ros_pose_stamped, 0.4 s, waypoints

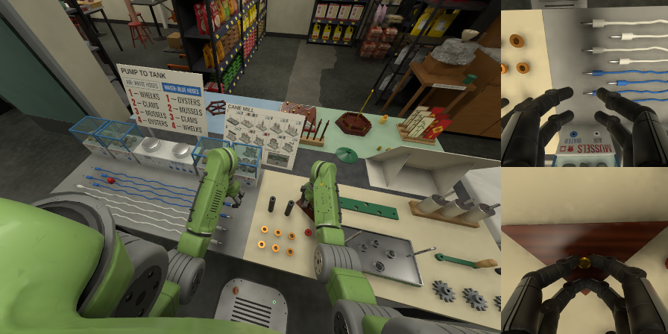R 544 -153 875, 0 0 -100, -100 -9 0, 9, tips 18 -12 145, 18 13 145, -18 6 145, -18 -3 146. L 410 180 1000, 0 0 -100, 5 100 0, 30, tips 19 23 147, 18 -23 147, -18 -23 146, -18 23 146. Base. Camera 106 18 1660, 59 15 -79, 24 -97 0
right_pose: {position: {x: 0.5442, y: -0.1530, z: 0.8749}, orientation: {x: -0.739, y: 0.674, z: -0.001, w: 0.002}}
right_gripper: {position: 0.0092}
right_thumb: {thumb_x: 0.0184, thumb_y: -0.0122, thumb_z: 0.1455}
right_index: {index_x: 0.0184, index_y: 0.0129, index_z: 0.1453}
right_middle: {middle_x: -0.0184, middle_y: 0.0063, middle_z: 0.1453}
right_ring: {ring_x: -0.0184, ring_y: -0.0029, ring_z: 0.1455}
left_pose: {position: {x: 0.4099, y: 0.1805, z: 1.0001}, orientation: {x: -0.026, y: -1.000, z: -0.001, w: 0.001}}
left_gripper: {position: 0.0301}
left_thumb: {thumb_x: 0.0185, thumb_y: 0.0230, thumb_z: 0.1466}
left_index: {index_x: 0.0184, index_y: -0.0231, index_z: 0.1467}
left_middle: {middle_x: -0.0184, middle_y: -0.0226, middle_z: 0.1462}
left_ring: {ring_x: -0.0184, ring_y: 0.0228, ring_z: 0.1463}
base: {forward: 0.0000, left: 0.0000, turn_left: 0.000}

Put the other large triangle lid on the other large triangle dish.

right_pose: {position: {x: 0.5440, y: -0.1525, z: 0.8813}, orientation: {x: -0.739, y: 0.674, z: -0.001, w: 0.002}}
right_gripper: {position: 0.0000}
right_thumb: {thumb_x: 0.0184, thumb_y: 0.0121, thumb_z: 0.1317}
right_index: {index_x: 0.0184, index_y: -0.0224, index_z: 0.1238}
right_middle: {middle_x: -0.0184, middle_y: -0.0283, middle_z: 0.1213}
right_ring: {ring_x: -0.0184, ring_y: 0.0316, ring_z: 0.1200}
left_pose: {position: {x: 0.4098, y: 0.1806, z: 1.0001}, orientation: {x: -0.026, y: -1.000, z: -0.001, w: 0.001}}
left_index: {index_x: 0.0184, index_y: -0.0236, index_z: 0.1468}
left_middle: {middle_x: -0.0184, middle_y: -0.0227, middle_z: 0.1461}
left_ring: {ring_x: -0.0184, ring_y: 0.0226, ring_z: 0.1463}
